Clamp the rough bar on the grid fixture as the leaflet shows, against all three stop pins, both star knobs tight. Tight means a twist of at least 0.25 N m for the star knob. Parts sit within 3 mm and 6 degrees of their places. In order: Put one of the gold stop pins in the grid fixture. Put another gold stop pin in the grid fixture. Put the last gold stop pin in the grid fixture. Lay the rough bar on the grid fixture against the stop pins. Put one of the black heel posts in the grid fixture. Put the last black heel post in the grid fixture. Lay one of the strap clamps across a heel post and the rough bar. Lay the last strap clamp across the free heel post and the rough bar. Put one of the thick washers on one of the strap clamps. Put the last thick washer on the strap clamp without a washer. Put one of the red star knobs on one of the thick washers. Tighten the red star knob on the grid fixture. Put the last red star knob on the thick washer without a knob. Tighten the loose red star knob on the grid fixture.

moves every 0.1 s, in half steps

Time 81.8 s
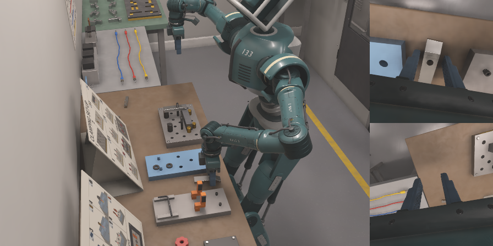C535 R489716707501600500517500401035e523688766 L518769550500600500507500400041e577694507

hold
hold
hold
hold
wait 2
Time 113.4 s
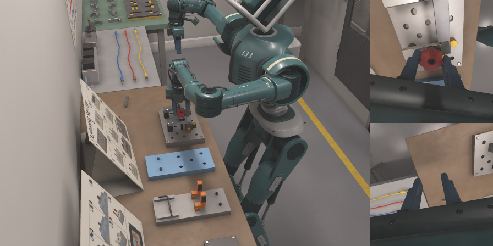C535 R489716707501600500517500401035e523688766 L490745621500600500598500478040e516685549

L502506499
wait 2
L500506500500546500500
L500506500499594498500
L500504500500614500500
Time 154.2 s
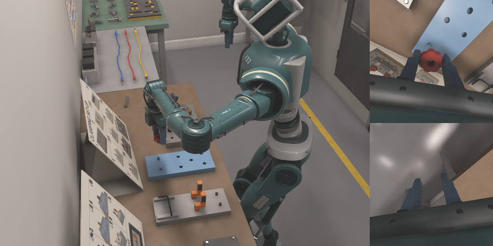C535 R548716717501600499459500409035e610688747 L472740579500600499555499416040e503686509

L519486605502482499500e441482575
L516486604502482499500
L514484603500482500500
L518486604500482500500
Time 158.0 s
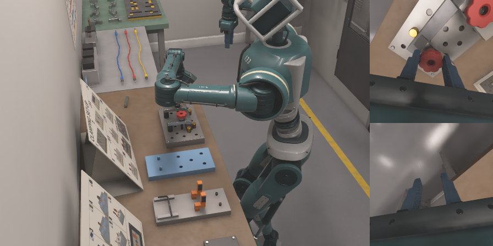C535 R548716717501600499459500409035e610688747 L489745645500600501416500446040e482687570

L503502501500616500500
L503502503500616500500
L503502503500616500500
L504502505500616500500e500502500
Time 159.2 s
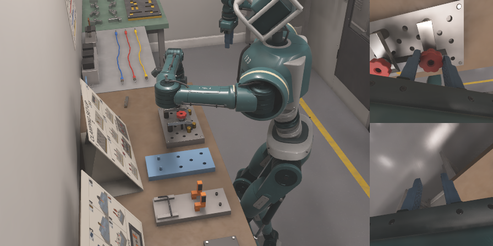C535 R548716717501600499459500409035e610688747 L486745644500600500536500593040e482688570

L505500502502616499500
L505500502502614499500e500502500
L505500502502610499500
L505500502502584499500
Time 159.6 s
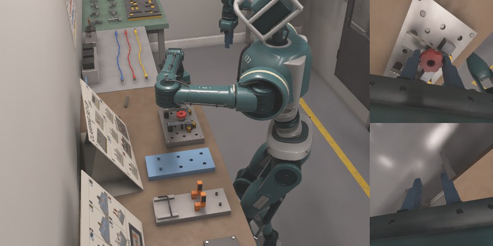C535 R548716717501600499459500409035e610688747 L485745645500600500593500538040e482688571

L505500502500554500514
L504500501500526500511
hold
hold
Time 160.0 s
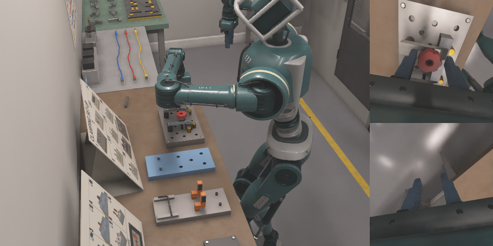C535 R548716717501600499459500409035e610688747 L486745645500600499599500514051e482689571

L498502501502492499500
L501502502502452499500e501494502
L502500499499408498500
L500498500499386498500
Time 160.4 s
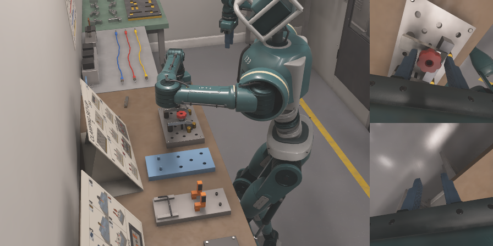C535 R548716717501600499459500409035e610689747 L486746645501600500589499546051e482688571

L498498501500382500500
L500502500500380500500e500496500
L500502500500380500500
L500500500500380500500
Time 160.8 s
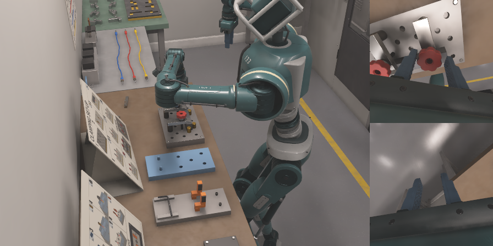C535 R548716717501600499459500409035e610688747 L487746644501600501521499598051e482688570

L500500500499380498500e500500500
L499500498499382498500
L499500498500382500500
L500500500500380500500e501492502
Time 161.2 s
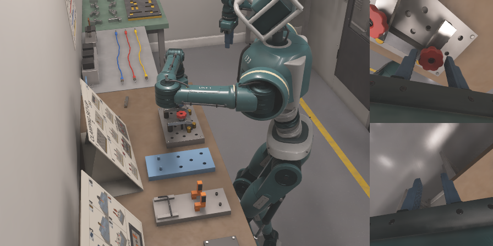C535 R548716717501600499459500409035e610688747 L489746644500600501439499579051e482688570

L500500500499380498500
L500500500499382498500
L500500500499382498500
L500500500500380500500e500496500
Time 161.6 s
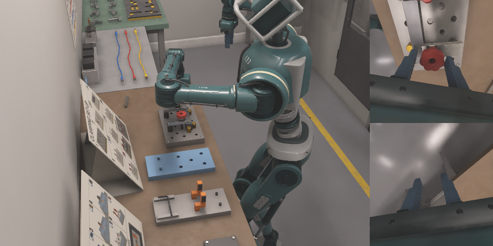C535 R548716717501600499459500409035e610689747 L489746645500600501400500504051e482688570

L502500499500380500500
L502500499499382498500
L502500499499382498500e501492502
L500500500500380500500
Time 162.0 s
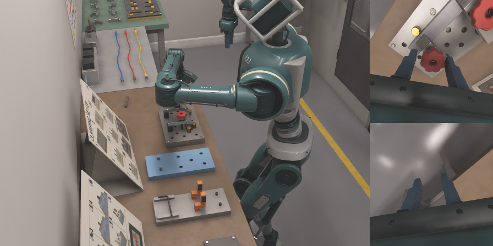C535 R548716717501600499459500409035e610688747 L489746647500600501433500426051e482687570

L500498500500380500500
L499498498499380498500
L499500498499382498500e500496500
L500500500500382500500
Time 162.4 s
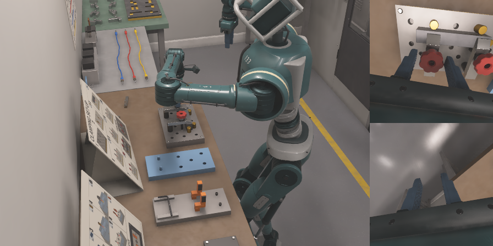C535 R548716717501600499459500409035e610688747 L488745647500600500514500401051e482686570

L500500500500386500500
L500500500500414500500e501494502
L500500500500448500479
L501500502500476500500
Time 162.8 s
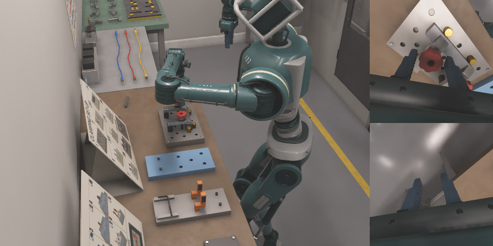C535 R548716717501600499459500409035e610688747 L487745647500600500570500429050e482685570

hold
hold
hold
hold
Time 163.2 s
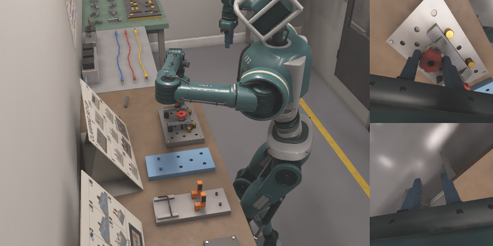C535 R548716717501600499459500409035e610688747 L487745647500600500573500431040e482685570

L502502499500548500500
L500502500500598500500
L500502500500618500500e500502500
L498502501500620500500
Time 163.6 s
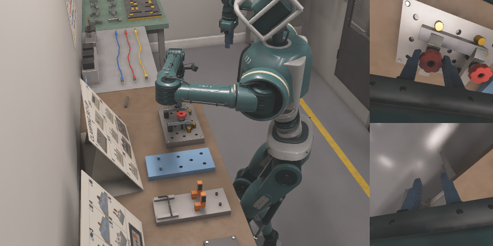C535 R548716717501600499459500409035e610688747 L488745647500600500515500401040e482686570

L499502503500620500500
L499502503501620502500
L499502503501620502500e500500500
L499502504500620500500
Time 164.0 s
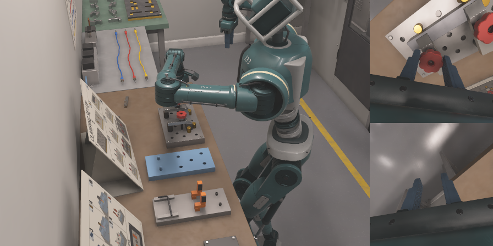C535 R548716717501600499459500409035e610688747 L489745646500600500433500425040e482687570

L500502506502620499500
L500502506503620501500e500500500
L500502506503620501500
L503502508502620499500
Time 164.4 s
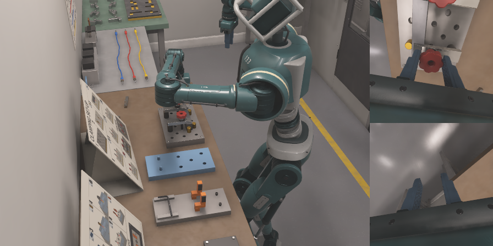C535 R548716717501600499459500409035e610688747 L489746644500600500400500503040e482687570

L503502508502620499500
L504502507502622499500e500502500
L504500507502622499500e500500500
L506500506502620499500e500502500
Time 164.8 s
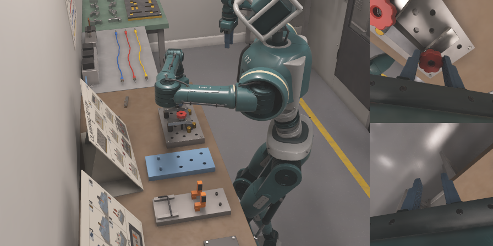C535 R548716717501600499459500409035e610688747 L488746643500600500438500579040e482687570

L506502506502620499500e500504500
L508502506502620499500e500502500
L508502504502622499500
L508502504502622499500
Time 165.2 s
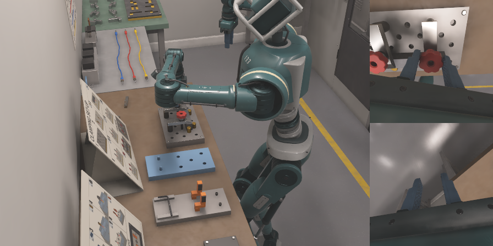C535 R548716717501600499459500409035e610688747 L486746643500600500521500598040e482688570

L507500502501620497500
L507500502501620497500e500504500
L506500500502620499500
L506500498500616500500
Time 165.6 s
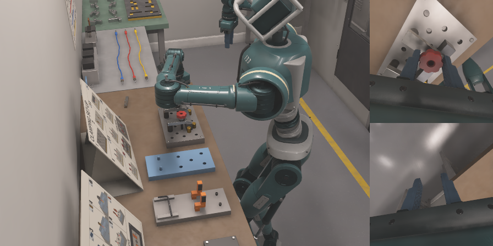C535 R548716717501600499459500409035e610688747 L485746645500600500588500547040e482689570

L506500498499586498500
L506500498499554498515e500498500
L505500496499526498510
hold
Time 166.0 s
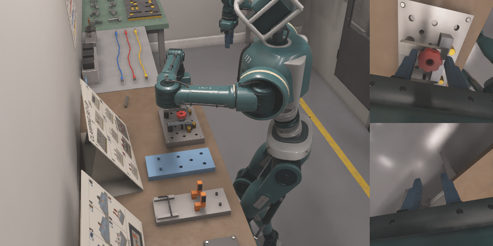C535 R548716717501600499459500409035e610688747 L486746645500600500599500513050e482689570

hold
L500500500500492500500
L500500500500450500500
L500500500500406500500e501494502
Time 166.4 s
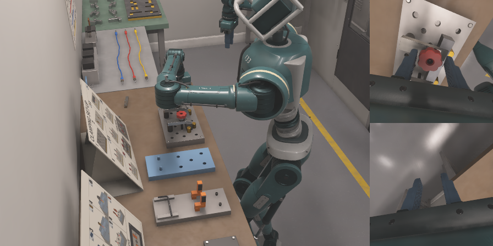C535 R548716717501600499459500409035e610688747 L486746645501600500593499537050e482689570

L500500500500386500500
L500500500500382500500
L500500500500380500500
L498500501500380500500e500498500
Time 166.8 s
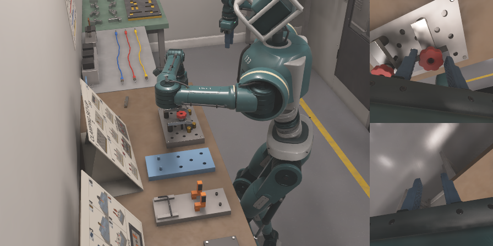C535 R548716717501600499459500409035e610688747 L487746643501600501532499595050e482689570

L498500501500382500500
L500500500499382498500
L502500499499382498500e500498500
L500500500500380500500
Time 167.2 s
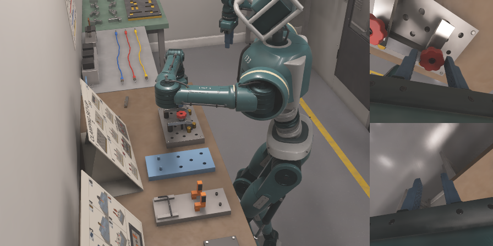C535 R548716717501600499459500409035e610688747 L488746644501600501448500585050e482688570

L500500500500380500500e501490502
L501502502499380498500
L501500502499382498500
L502500499500382500500
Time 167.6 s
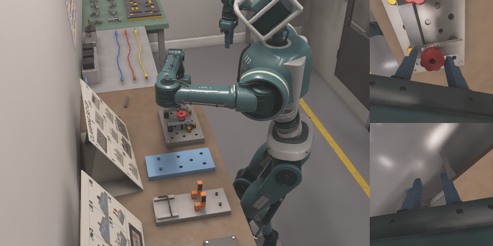C535 R548716717501600499459500409035e610688747 L489746645500600501401500515050e482688570

L500500500500380500500e500496500
L498500501499380498500
L499500503499382498500
L500502500500382500500e500498500
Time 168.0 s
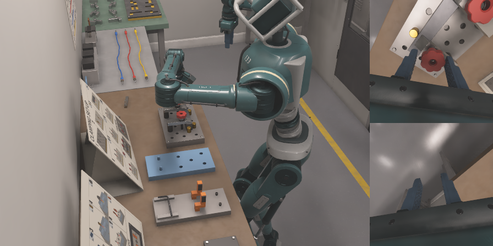C535 R548716717501600499459500409035e610688747 L489746647500600501425500434050e482687570

L500500500500380500500
L499500498500380500500e501490502
L500500500499380498500
L500500500500382500500
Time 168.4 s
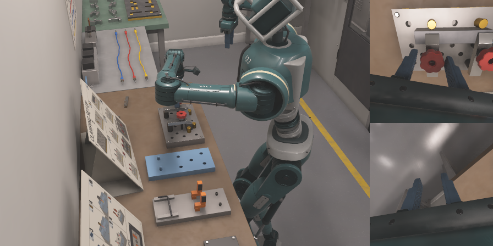C535 R548716717501600499459500409035e610688747 L488746647500600500504500400050e482686570

L500500500500382500500
L500500500500386500500e501492502
L500500500500414500500
L500500500500448500479
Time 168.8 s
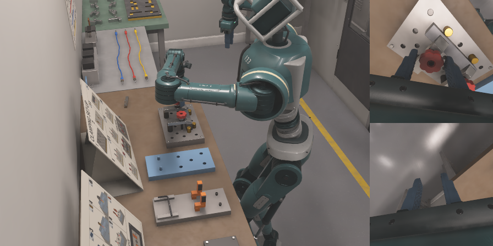C535 R548716717501600499459500409035e610688747 L487746647500600500568500426050e482685571

L500500500500476500500
L500500500
hold
hold
L500500500500500500500
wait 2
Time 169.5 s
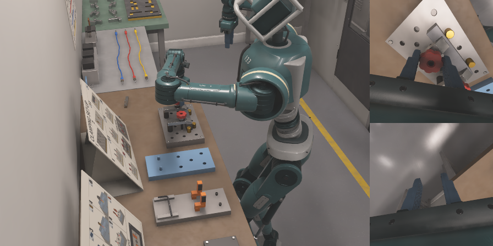C535 R548716717501600499459500409035e610688747 L486746647500600500572500431041e482685571

L500500500500548500500
L500500500500598500500
L500500500500618500500
L500500500500618500500e500500500
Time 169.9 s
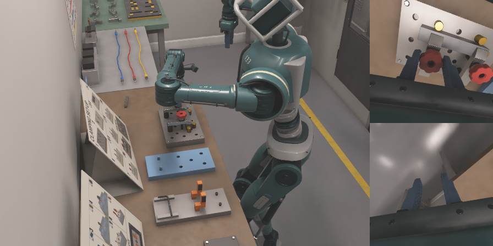C535 R548716717501600499459500409035e610688747 L488746647500600500514500401041e482687570

L500500500500618500500
L500500500500620500500
L499500503502620499500e500502500
L499500504502620499500
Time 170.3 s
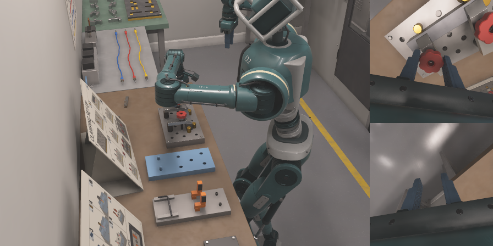C535 R548716717501600499459500409035e610688747 L489746646500600500433500426041e482687570

L499498504500620500500
L502498506502620499500
L502498506502620499500e500500500
L502498506502620499500
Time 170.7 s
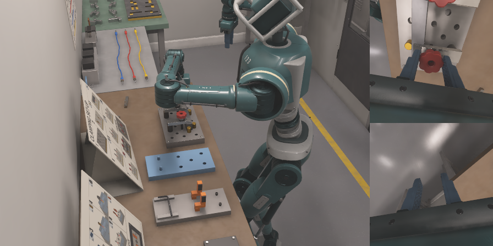C535 R548716717501600499459500409035e610688747 L489746644500600500400500504041e482688570

L504498507502620499500
L504500507502620499500e500502500
L504498507502620499500e500500500
L504498507502620499500e501496502
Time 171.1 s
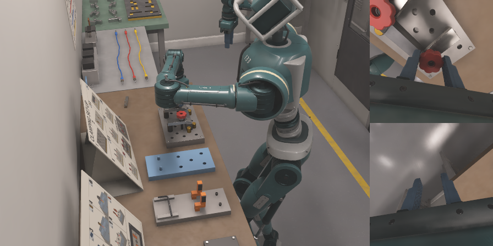C535 R548716717501600499459500409035e610688747 L488746643500600500439500579041e482688570

L506498504502620499500
L506498504502620499500
L506498504502620499500
L508498504502620499500e500498500
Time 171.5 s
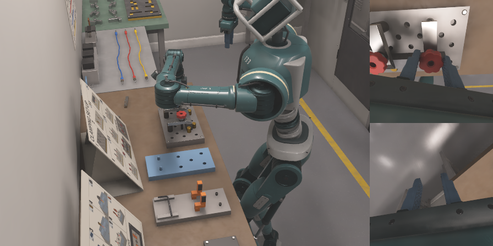C535 R548716717501600499459500409035e610689747 L486746643500600500521500598041e482689570

L507498502502620499500
L507496502502620499500
L506496500500620500500
L506498500500614500500e500500500
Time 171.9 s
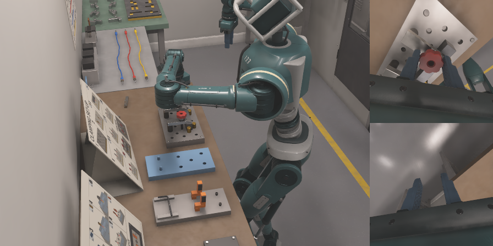C535 R548716717501600499459500409035e610688747 L485746645500600500588500547041e482689570

L506498498500586500500
L506498498500554500515
L506498498500526500510
hold
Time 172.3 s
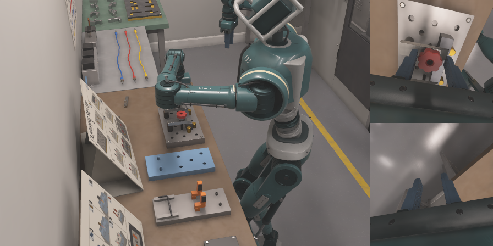C535 R548716717501600499459500409035e610688747 L486746645500600500599500513051e482689570

hold
L498500501500490500500
L500500500500450500500
L500500500499408498500e501494502
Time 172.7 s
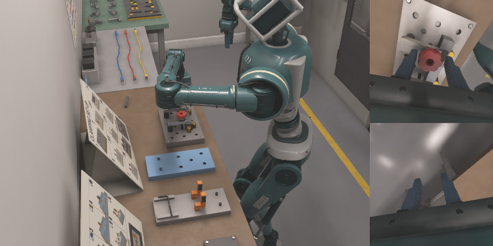C535 R548716717501600499459500409035e610688747 L486746645500600500593500537051e482689570

L500502500499386498500
L500500500500382500500
L500500500500380500500
L500500500500380500500e500496500
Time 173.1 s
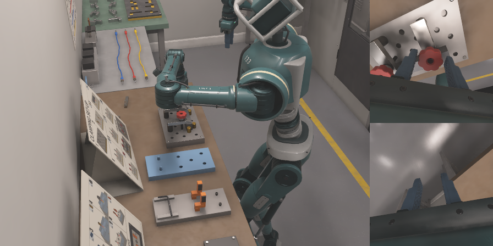C535 R548716717501600499459500409035e610688747 L487746644501600500532499595051e482689570

L500500500500380500500
L500498500500382500500
L500500500500382500500e500500500
L500500500499380498500
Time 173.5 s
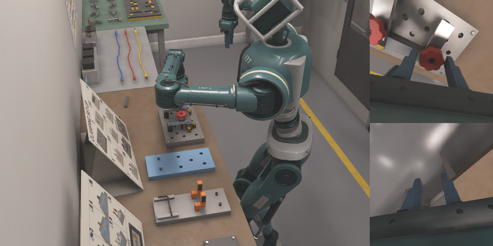C535 R548716717501600499459500409035e610688747 L489746644500600501448499585051e482689570

L501500502499380498500e501492502
L500500500500382500500
L500498500500382500500
L499500498499380498500
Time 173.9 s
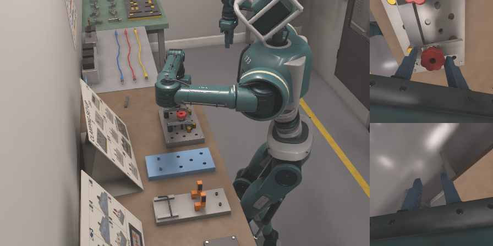C535 R548716717501600499459500409035e610688747 L490746645500600501401500515051e482688570

L499502498499380498500e500498500
L500502500500380500500
L501500502500382500500
L501500502499382498500e501494502
